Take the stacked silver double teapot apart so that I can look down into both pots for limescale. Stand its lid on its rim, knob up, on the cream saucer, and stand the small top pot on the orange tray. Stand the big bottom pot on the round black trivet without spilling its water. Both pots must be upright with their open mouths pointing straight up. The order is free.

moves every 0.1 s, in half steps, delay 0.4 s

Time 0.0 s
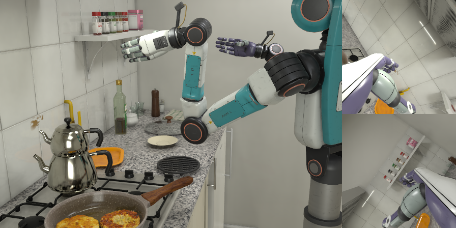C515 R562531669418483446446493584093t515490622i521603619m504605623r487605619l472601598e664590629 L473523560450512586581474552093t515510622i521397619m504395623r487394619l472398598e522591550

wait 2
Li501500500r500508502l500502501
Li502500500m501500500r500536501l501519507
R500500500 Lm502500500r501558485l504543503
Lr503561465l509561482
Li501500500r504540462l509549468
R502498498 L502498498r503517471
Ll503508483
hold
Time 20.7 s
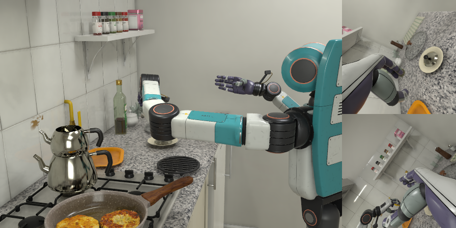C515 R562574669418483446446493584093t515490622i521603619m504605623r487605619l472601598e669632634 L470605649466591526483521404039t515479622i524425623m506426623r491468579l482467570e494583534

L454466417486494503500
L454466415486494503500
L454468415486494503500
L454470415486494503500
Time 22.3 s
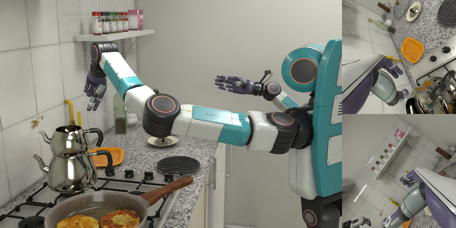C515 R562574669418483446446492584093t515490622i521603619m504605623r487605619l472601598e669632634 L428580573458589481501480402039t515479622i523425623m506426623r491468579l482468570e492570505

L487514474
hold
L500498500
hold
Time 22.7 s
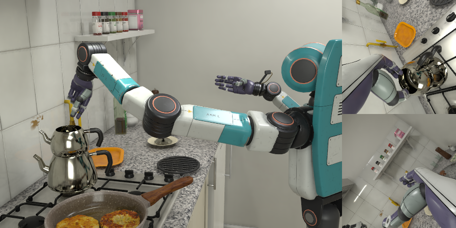C515 R562574669418483446446493584093t515490622i521603619m504605623r487605619l472601598e669632634 L418581554458584467508467406039t515479622i523425623m506426623r491468579l482468570e492570503

L500502498t500498500i500504500m500503500
L498518490t500495500i500507500m500506500
L494534481i500507500
L491546471t500495500i500508500m500506500
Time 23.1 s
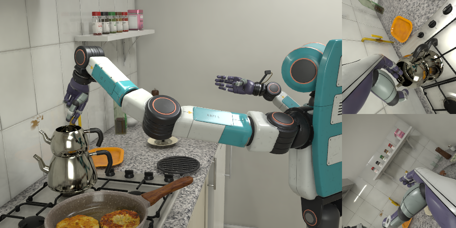C515 R562574669418483446446493584093t515490622i521603619m504605623r487605619l472601598e669632634 L416583549457582462511463408039t515479622i523425623m506426623r491468579l482468570e492571502

L490552469t500496500i500507500m500506500
L493546471t500496500i500507499m500506500
L494534479t500495500i500506499m500506500
L497518486t500495500i500501500m500506500
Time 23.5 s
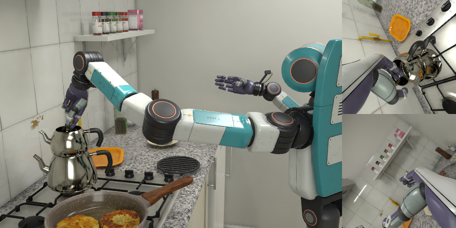C515 R562574669418483446446493584093t515490622i521603619m504605623r487605619l472601598e669632634 L415589546457582462511463408028t515475622i523432623m506431623r491468579l482468570e492573499

L501506494t500495500m500506500
Lt500495500m500504500
Lt500495500i500499500m500500499
Lt500495500i500499500
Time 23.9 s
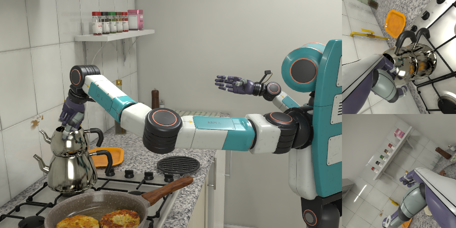C515 R562574669418483446446493584093t515490622i521603619m504605623r487605619l472601598e669632634 L413598541457582462511463408016t515470622i524440622m506439623r491468579l482468570e493577493

Lt500495500
Lt500495500
Lt500495500
Li500501500
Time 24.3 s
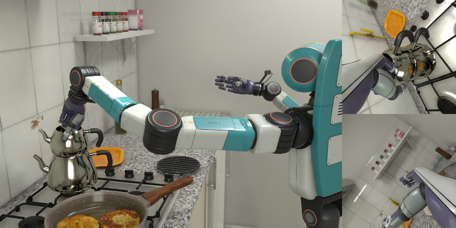C515 R562574669418483446446493584093t515490622i521603619m504605623r487605619l472601598e669632634 L413598541457582462511463408010t515464622i524438623m506441623r491468579l482468570e493578492

Lt501492496i499506499m500505498r500501498l501500499
L500500498500500500500t502482490i499512497m499510495r501501496l501501496
Lt503476486i498515496m499514493l502501496
L502498500i499510497r500501496l502501496
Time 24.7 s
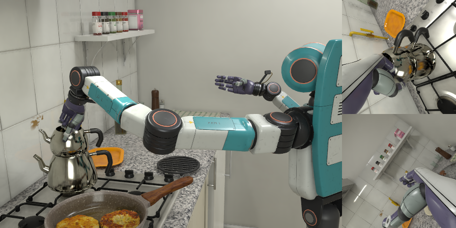C515 R562574669418483446446493584093t515490622i521603619m504605623r487605619l472601598e669632634 L413598540457582462511463408006t515459622i524437623m506440623r491468579l482468570e493578492

L502498500500500500500m499515494r500501496l502500496
Lr500501496l501501496
Lr500501496l501501496
Lm499514493r500501496l500501496
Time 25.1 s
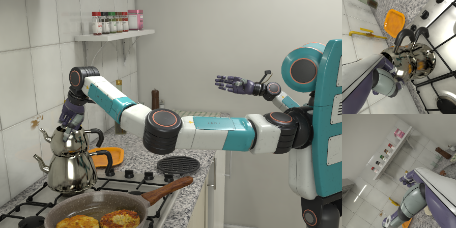C515 R562574669418483446446493584093t515490622i521603619m504605623r487605619l472601598e669632634 L413598540457582461511462408000t515456621i523443622m506441622r492469575l483469566e493578492

hold
L502496500r500501496l500500498
L502488500i499507498r500501496l500499498
L500480500
L500470500t504475486i498508497m500515492r500500496l500499499e501482508
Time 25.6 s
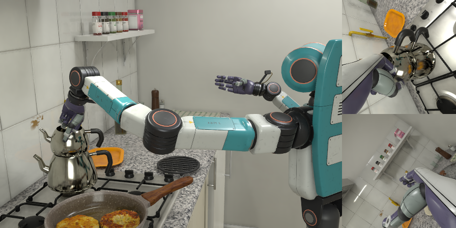C515 R562574669418483446446493584093t515490622i521603619m504605623r487605619l472601598e669632634 L413598540457582461511462408000t515456621i523444622m506442623r492471570l484470560e493578492

L502462500t505472484i498510497m500517491
L502460500t506470481i498512496m499519490
L502464502t506468479i498513495m499520488r500499497
L502476502t508468479m503519489
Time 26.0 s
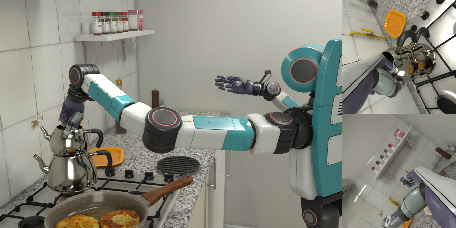C515 R562574669418483446446493584093t515490622i521603619m504605623r487605619l472601598e669632634 L413597540457582461511462408000t515457621i523444622m505442623r492472567l483469558e493577493

hold
hold
hold
L505486517502500500500
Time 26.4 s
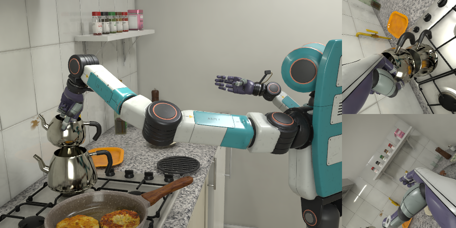C515 R562574669418483446446493584093t515490622i521603619m504605623r487605619l472601598e669632634 L413589540457582461511462408000t514457621i523443622m503443622r492472565l483469557e493573496

L509476537
L514472563502500500500
L517478580
L519488594
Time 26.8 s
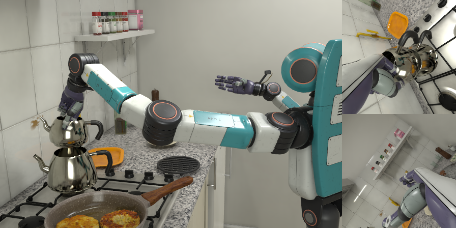C515 R562574669418483446446493584093t515490622i521603619m504605623r487605619l472601598e669632634 L413588541457582461511462408000t515456621i523444621m507442622r492471564l483469557e493573496

L520500600502500498500
L523512602
L523522602
L520532598502500500500t506469480i498512496m497521488
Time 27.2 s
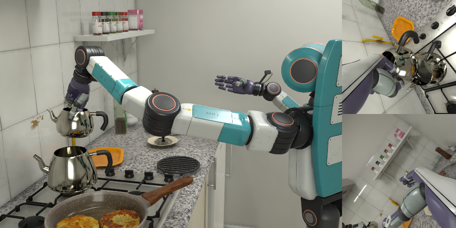C515 R562574669418483446446493584093t515490622i521603619m504605623r487605619l472601598e669632634 L416584556458582462511463408000t515456621i523444621m507442622r492471564l483469557e492569505

L520538596
L519546590
L518554586e511514561
L517562580502500500500e513516561
